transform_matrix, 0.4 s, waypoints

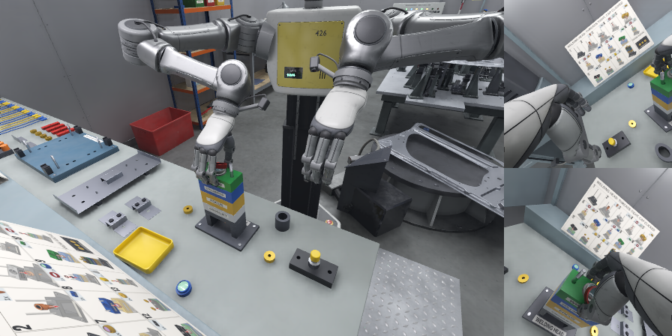R 619 -154 203, 0 0 -100, 97 -26 0, 42, tips 14 23 134, 25 81 135, 7 82 135, -11 83 132. L 650 84 293, 0 0 -100, -97 25 0, 68, tips 12 -9 133, 25 -93 136, 6 -93 135, -12 -93 131. Base. Camera 1070 83 570, -78 -26 -57, -30 95 -4
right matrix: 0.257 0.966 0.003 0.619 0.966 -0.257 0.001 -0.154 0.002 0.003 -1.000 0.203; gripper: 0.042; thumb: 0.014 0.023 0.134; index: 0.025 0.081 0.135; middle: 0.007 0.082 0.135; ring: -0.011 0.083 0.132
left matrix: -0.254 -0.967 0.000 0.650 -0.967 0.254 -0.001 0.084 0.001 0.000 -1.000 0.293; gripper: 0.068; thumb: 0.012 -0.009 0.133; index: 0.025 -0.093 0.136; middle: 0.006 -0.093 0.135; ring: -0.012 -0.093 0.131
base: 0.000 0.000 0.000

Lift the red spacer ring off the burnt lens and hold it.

right matrix: 0.257 0.966 0.003 0.619 0.966 -0.257 0.002 -0.154 0.003 0.002 -1.000 0.225; gripper: 0.029; thumb: 0.015 0.043 0.130; index: 0.024 0.067 0.133; middle: 0.006 0.074 0.134; ring: -0.011 0.080 0.131
left matrix: -0.254 -0.967 -0.001 0.650 -0.967 0.254 -0.001 0.084 0.001 0.000 -1.000 0.293
